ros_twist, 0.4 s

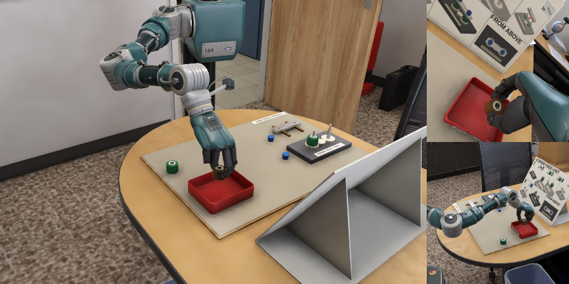R 715 -196 86, 1 0 -100, 96 28 1, 25, tips 15 26 124, 24 65 125, 6 66 125, -10 42 56, -21 41 51. Base. Camera 1387 -448 566, -82 29 -49, 32 95 1

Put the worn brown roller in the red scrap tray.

twist: {linear: {x: -0.006, y: 0.014, z: -0.054}, angular: {x: 0.00, y: 0.00, z: -0.02}}
gripper: {position: 0.010}
thumb: {thumb_x: 0.000, thumb_y: 0.000, thumb_z: 0.000}
index: {index_x: 0.000, index_y: 0.000, index_z: 0.000}
middle: {middle_x: 0.000, middle_y: 0.000, middle_z: 0.000}
ring: {ring_x: 0.000, ring_y: 0.000, ring_z: 0.000}
little: {little_x: 0.000, little_y: 0.000, little_z: 0.000}
cmd_vel: {linear: {x: 0.000, y: 0.000}, angular: {z: 0.000}}
